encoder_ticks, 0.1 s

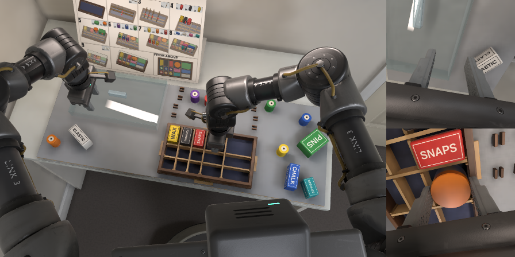R joints 84 1 -117 90 -62 -6 -77, 460 -30 55, 0 0 -100, 97 -25 0, 54. L joints 98 31 -129 78 -57 13 -146, 593 338 132, 0 0 -100, -97 24 0, 44. Torso joints 820. Base. Camera 103 57 1113, 35 -2 -93, -8 -100 -1
3001,2056,712,3068,1339,1979,1174,54,3160,2400,585,2934,1398,2201,392,44,820,0,0,2048

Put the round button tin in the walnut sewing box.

3001,2056,712,3068,1339,1979,1174,69,3159,2399,585,2934,1398,2202,392,44,820,0,0,2048
